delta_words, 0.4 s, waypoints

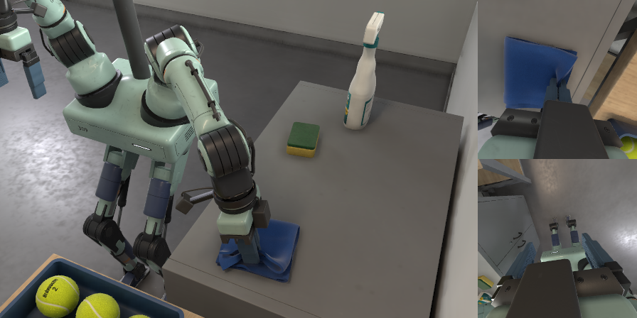R -450 487 847, 0 100 0, -91 0 42, 94. L 22 649 543, 20 98 -5, -24 0 -97, 6. Camera 1581, 0 63 78, 100 0 0

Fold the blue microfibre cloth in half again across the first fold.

R right 0 L right 4 up 22 away 12 tipaway 0 close 2
